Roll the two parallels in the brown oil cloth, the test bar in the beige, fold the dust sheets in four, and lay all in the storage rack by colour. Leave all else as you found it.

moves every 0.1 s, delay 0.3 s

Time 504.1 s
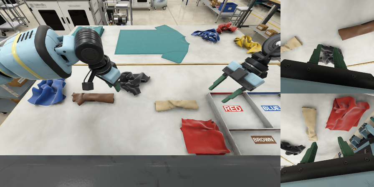C552 R578593317453587482537501407060e635546258 L470594330513598516418501558033e391545293 E500552

B504506500
hold
hold
hold
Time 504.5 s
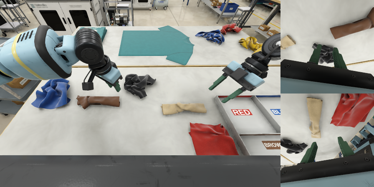C552 R578593317453587482537501407060e636546257 L470594330513598516418501558033e392545293 E500552

L500500500
hold
hold
hold
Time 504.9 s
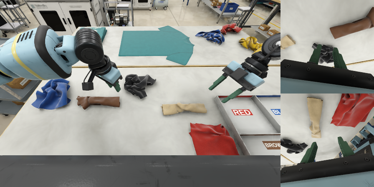C552 R578593318453587482537501407060e635546258 L470594330512598517418501558033e392545293 E500552

R493500504501500499503 L498499499501501499505
R483500508501499498495 L494497499501503499500
R469501513502498496500 L490496498502506498500
R459503517502498494495 L488496498503507497508
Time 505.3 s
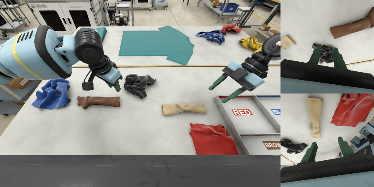C552 R578593318453587482537501407060e636546257 L470594330513598517418501558033e392545293 E500552

R457505518503498494500 L487496497503508497500
R459506518503498494497 L487495497503508497506
R461507518503498494500 L487496497503508497500
R462508518503498494496 L487498497503509497503
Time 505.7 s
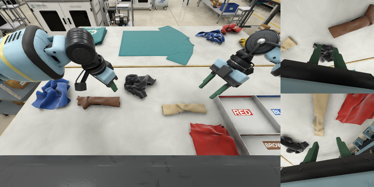C552 R563594324460590483540501408052e627546271 L466592329518597519424501565041e385546288 E500552

R462509516503498494500e469496528 L487498497502509496500
R463510515503498494497 L487498497503508496503
R466510516504498494500 L488498496503508497500
R468511517504498494496 L488500495503508497503
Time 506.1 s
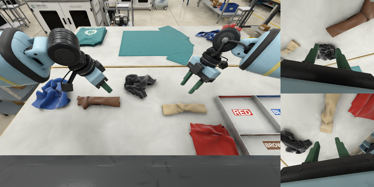C552 R546597332469594486543500410045e614546285 L460591328525595520433501574047e377547282 E500552

R469510516503498494500 L489500495503508497500
R470511514503498494500 L489500494503508497505
R471512514503498494500 L489499494503509495500
R471514515503499495497 L489499494503510494506
